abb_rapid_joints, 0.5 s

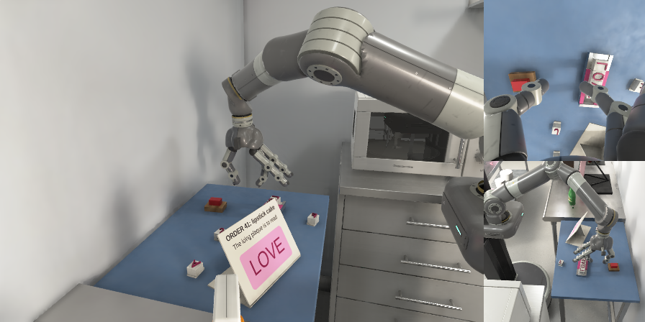R joints -24 63 -68 84 30 84 106, 660 -182 102, -4 -9 -100, -100 -2 4, 50, tips 0 -38 176, 30 125 157, 0 36 178, -30 124 157. Torso joints 781. Base. Camera 340 693 454, 34 -89 -30, -93 -35 -2
MoveAbsJ [-24.3,63.0,-67.9,83.6,29.8,84.2,106.5], vmax, fine, tool0;
g_MoveTo 50.3;
Set_thumb [0.0,-37.9,175.9];
Set_index [30.3,124.5,157.2];
Set_middle [0.0,35.7,178.3];
Set_ring [-30.3,124.0,157.4];
Set_torso [780.5];
Set_base [0.0,0.0,0.0];

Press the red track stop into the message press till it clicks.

MoveAbsJ [-13.7,70.0,-61.5,58.7,27.4,94.6,108.8], vmax, fine, tool0;
g_MoveTo 51.2;
Set_thumb [0.0,-38.5,176.1];
Set_index [30.3,123.7,157.9];
Set_middle [0.0,36.3,178.4];
Set_ring [-30.3,124.2,157.2];
Set_base [0.1,0.0,0.0];
